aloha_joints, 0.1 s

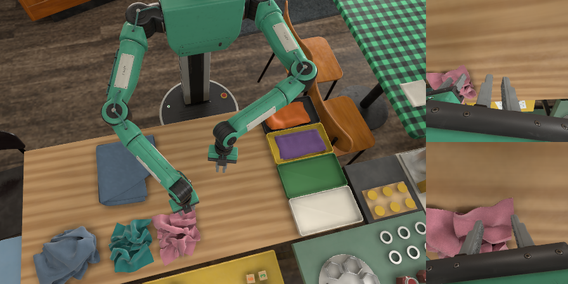R joints 77 26 -91 57 -100 68 -158, 787 -233 40, 17 3 -98, -18 98 0, 46. L joints 90 9 -96 79 -103 72 -128, 684 -62 168, 29 -10 -95, 34 94 0, 15. Torso joints 653. Base. Camera 1039 -225 1293, -39 13 -91, 25 97 3
[1.570, 0.165, -1.683, 1.373, -1.805, 1.261, -2.231, 0.14, 1.343, 0.460, -1.592, 0.995, -1.747, 1.192, -2.750, 0.42, 0.653, 0.000, 0.000, 0.000]

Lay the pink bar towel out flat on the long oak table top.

[1.570, 0.165, -1.683, 1.373, -1.805, 1.260, -2.231, 0.14, 1.329, 0.453, -1.595, 0.979, -1.753, 1.175, -2.754, 0.42, 0.653, 0.000, 0.000, -0.001]
